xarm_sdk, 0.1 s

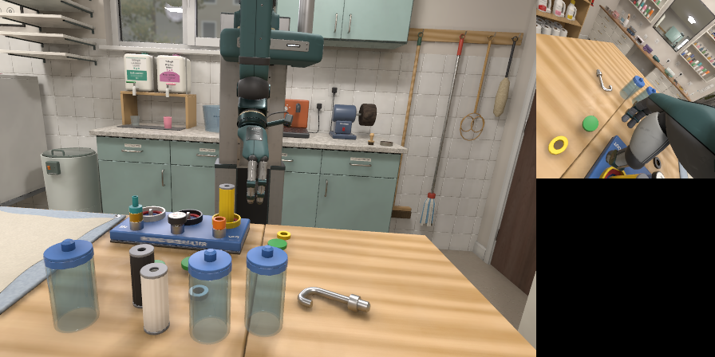R 494 -1 120, 0 0 -100, 100 -4 0, 55, tips 15 12 124, 22 82 125, 4 81 125. Base. Camera 1137 -35 325, -96 9 -26, 8 100 5
arm.set_servo_cartesian([493.8, -1.1, 119.6, 179.9, 0.0, 87.9])
arm.set_gripper_position(489)
arm.move_thumb(14.9, 11.5, 124.0)
arm.move_index(21.6, 82.2, 125.0)
arm.move_middle(3.5, 81.2, 124.9)
base.move(0.0, 0.0, 0.0)

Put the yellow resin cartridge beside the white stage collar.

arm.set_servo_cartesian([470.6, -35.3, 147.5, 179.9, 0.0, 83.4])
arm.set_gripper_position(491)
arm.move_thumb(15.0, 10.9, 124.0)
arm.move_index(21.6, 82.2, 124.9)
arm.move_middle(3.6, 81.4, 124.9)
